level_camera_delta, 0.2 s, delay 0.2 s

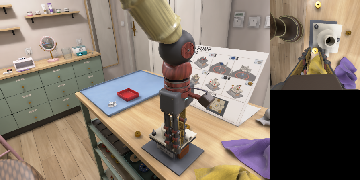R 89 368 406, 1 100 1, 70 -1 71, 30. Camera 466, -4 42 91, 99 11 0

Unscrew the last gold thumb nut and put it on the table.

R491500497501615501501
